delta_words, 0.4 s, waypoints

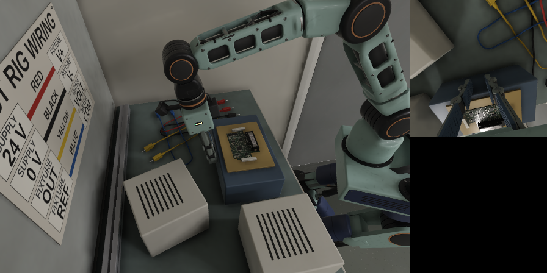R -4 518 457, 20 98 2, -14 1 99, 32. Base. Camera 1447, -3 71 70, 100 4 0

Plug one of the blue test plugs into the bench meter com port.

R right 18 away 2 ccw 1 tipright 3 open 1 B500500500
